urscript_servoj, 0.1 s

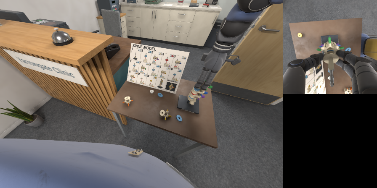R joints 139 26 -125 125 -60 30 6, 598 -103 215, 0 -5 -100, -100 5 0, 35, tips 0 -29 176, 15 28 178, -15 28 178. Torso joints 525. Base. Camera 124 29 575, 57 27 -78, 43 -90 0
servoj([2.4240, 0.4519, -2.1801, 2.1827, -1.0472, 0.5175, 0.0970])
rq_move(197)
set_thumb([0.000, -0.029, 0.176])
set_index([0.015, 0.028, 0.178])
set_middle([-0.015, 0.028, 0.178])
set_torso([0.525])
set_base([0.000, 0.000, 0.0000])

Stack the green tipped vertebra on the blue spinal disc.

servoj([2.4163, 0.4520, -2.1811, 2.1857, -1.0447, 0.5070, 0.1000])
rq_move(222)
set_thumb([0.000, -0.018, 0.173])
set_index([0.015, 0.018, 0.175])
set_middle([-0.015, 0.019, 0.176])
set_base([0.000, 0.000, -0.0003])
